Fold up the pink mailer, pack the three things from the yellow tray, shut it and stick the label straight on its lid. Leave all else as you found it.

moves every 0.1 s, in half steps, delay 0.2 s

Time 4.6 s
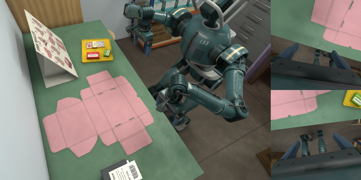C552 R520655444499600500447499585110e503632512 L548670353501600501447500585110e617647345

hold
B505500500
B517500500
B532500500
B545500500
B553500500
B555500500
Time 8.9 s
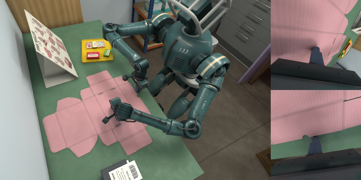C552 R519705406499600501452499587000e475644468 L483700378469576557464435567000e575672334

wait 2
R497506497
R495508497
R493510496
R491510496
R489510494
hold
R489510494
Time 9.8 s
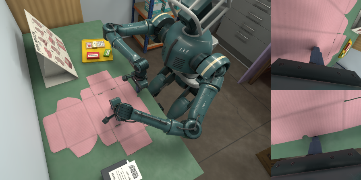C552 R519705406499600501451499587000e475644468 L483700378469576557464435567000e575672335

hold
hold
R493506496
R495502497
R496500499
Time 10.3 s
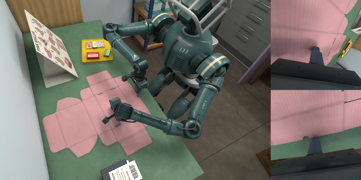C552 R518705406499600501451499587000e475644468 L483700378469576557464435567000e575672335

R496496499 L500514500
R496492499
R497490497e500486502
R497488497 Le500498498
R498486500
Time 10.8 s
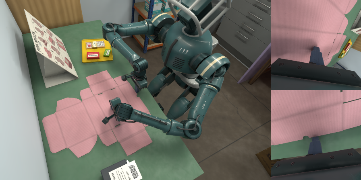C552 R518703406499600501452499588000e475643469 L483700378469576557464435567000e575672334

R498486500
R496486499
R495482497
R493482494
R493482494
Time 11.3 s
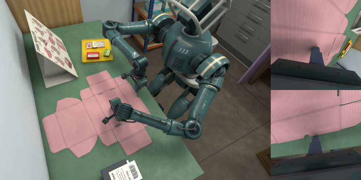C552 R517699405499600501452499587000e475640469 L483700378469576557464435567000e575672334

R493484496
R495492497
hold
hold
R500500500
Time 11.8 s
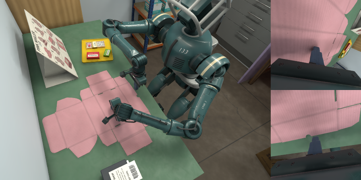C552 R516696404499600501452499588000e475638469 L483700378469576557464435567000e575672334

R500500500500502500514
R498500498500510500508
R497502497500518500512
R495502497500524500500
R495502497500526500507
R495502497500526500500
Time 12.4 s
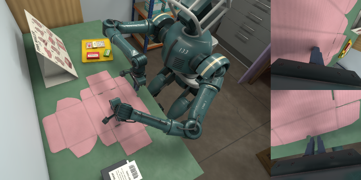C552 R515696404499600501463499593012e475638469 L483700378469576557464435567000e575672334

R495502497498528500508
R495502497498530500500
R494504499500530500507
R495504497500530500500
R493504496500530500508
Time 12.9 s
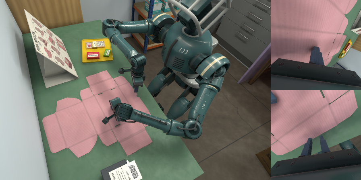C552 R514696404499600500489500599033e475638469 L483700378469576557464435567000e575672334

R493504496500532500500
R493506496500534500509
R493506494500534500500
R493506494500532502508
R493506496500532502500
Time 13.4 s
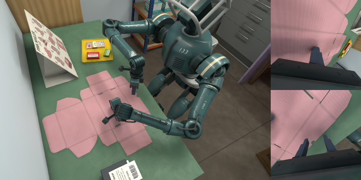C552 R512697403499600500517500599050e475638469 L483700378469576557464435567000e575672334

R491504496498534500508
R491504494498534500500
R491506494500532500508
R493508496500532500500
R490508500500532500508
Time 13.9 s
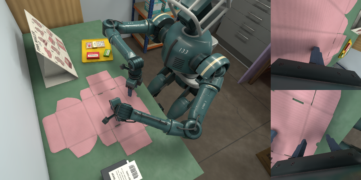C552 R509698403498600500550501587074e475638469 L483700378469576557464435567000e575672334

R487506503498530500500
R487508503498530500507
R485508505500528500500e498496508
R483508504500528500506
R485508505498528500500
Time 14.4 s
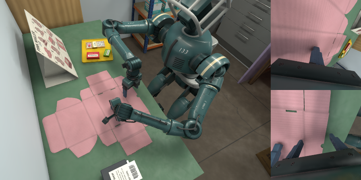C552 R506700404498600500571501571089e474639471 L483700378469576557464435567000e575672334

R484508507500526500506
R484508507500522500500
R487508505500520500500
R491510502500512500500
R496514501
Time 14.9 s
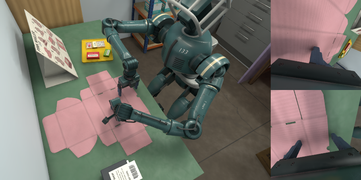C552 R502702406498600500587502550101e473639474 L483700378469576557464435567000e575672334

R498512500
R498508498500500500500
hold
hold
R500504498500500500497
R500504498500500500496
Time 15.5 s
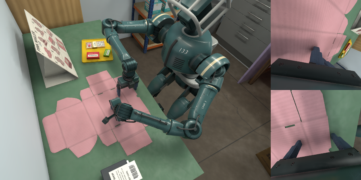C552 R501704406498600500587502548101e473640474 L483700378468576557464435567000e575672334

hold
R500504500500500500497
hold
R498504500500500500497
hold
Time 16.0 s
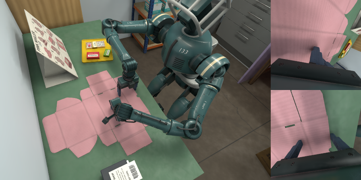C552 R501704406498600500587502548094e473640474 L483700378468576557464435567000e575672334

R498504500500500500497
hold
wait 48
R498498498
R498492498
R497482497500500500497
